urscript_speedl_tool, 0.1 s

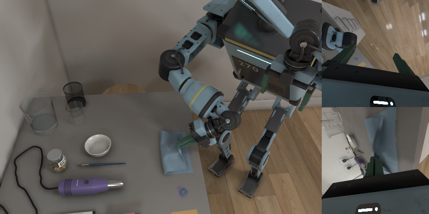R 71 871 702, -81 58 -5, 58 81 4, 2. L 364 598 662, 0 100 0, 75 0 -66, 110. Camera 917, 0 69 72, 100 0 0

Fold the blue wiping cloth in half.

speedl(in_tool([0.005, 0.084, -0.040, 0.00, 0.00, 0.00]), a=5) # right
rq_move(250) # right
speedl(in_tool([0.000, -0.001, 0.000, 0.00, 0.00, 0.00]), a=5) # left
rq_move(0) # left
